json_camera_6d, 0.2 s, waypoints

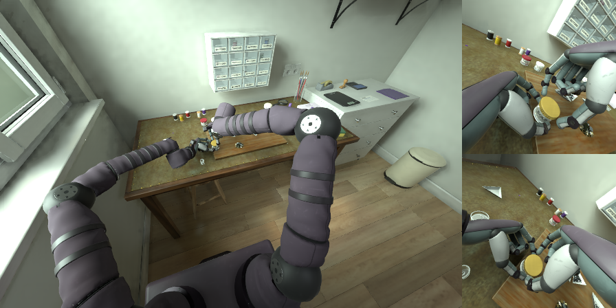R -89 -69 861, 0 72 70, -48 -61 63, 32, tips 15 8 140, 15 76 140, 7 35 80, -9 32 70, -22 32 62. L -96 -49 887, 84 4 55, 39 65 -65, 23, tips 11 -12 140, 17 -61 141, 7 -38 65, -10 -37 57, -23 -36 51. Camera 628, 0 -70 -71
{"right": {"position": [-0.089, -0.069, 0.861], "rotation": [-0.876, 0.337, -0.344, -0.482, -0.612, 0.627], "gripper": 0.032, "thumb": [0.015, 0.008, 0.140], "index": [0.015, 0.076, 0.140], "middle": [0.007, 0.035, 0.080], "ring": [-0.009, 0.032, 0.070], "little": [-0.022, 0.032, 0.062]}, "left": {"position": [-0.096, -0.049, 0.887], "rotation": [0.383, -0.756, -0.530, 0.390, 0.653, -0.649], "gripper": 0.023, "thumb": [0.011, -0.012, 0.140], "index": [0.017, -0.061, 0.141], "middle": [0.007, -0.038, 0.065], "ring": [-0.010, -0.037, 0.057], "little": [-0.023, -0.036, 0.051]}}

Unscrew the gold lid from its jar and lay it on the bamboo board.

{"right": {"position": [-0.090, -0.071, 0.861], "rotation": [-1.000, 0.017, -0.022, -0.027, -0.711, 0.703], "gripper": 0.033, "thumb": [0.015, 0.008, 0.140], "index": [0.015, 0.076, 0.141], "middle": [0.007, 0.035, 0.080], "ring": [-0.009, 0.032, 0.069], "little": [-0.022, 0.032, 0.062]}, "left": {"position": [-0.097, -0.047, 0.888], "rotation": [0.387, -0.754, -0.530, 0.390, 0.655, -0.647], "gripper": 0.008, "thumb": [0.008, -0.033, 0.137], "index": [0.018, -0.040, 0.133], "middle": [0.007, -0.038, 0.065], "ring": [-0.010, -0.037, 0.057], "little": [-0.023, -0.035, 0.052]}}
